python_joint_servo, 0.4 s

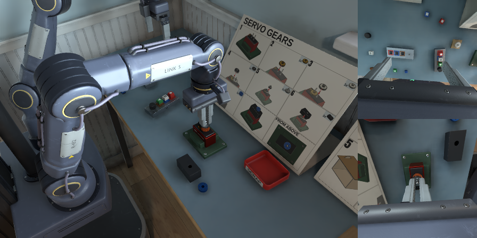R joints 7 16 7 85 -22 80 -85, 461 -295 96, 0 1 -100, -100 1 0, 9. L joints -32 39 -2 48 -16 103 27, 512 47 208, 0 0 -100, 0 -100 0, 110. Torso joints 285. Base. Camera 128 -775 662, 33 64 -69, 85 -53 -8
right.servo_j([0.114, 0.282, 0.129, 1.491, -0.385, 1.389, -1.480])
right.gripper.move(0.009)
left.servo_j([-0.554, 0.676, -0.043, 0.836, -0.284, 1.799, 0.477])
left.gripper.move(0.110)
torso.move(0.285)
base.move(0.000, 0.000, 0.000)

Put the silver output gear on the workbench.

right.servo_j([0.109, 0.278, 0.131, 1.475, -0.383, 1.409, -1.482])
right.gripper.move(0.006)
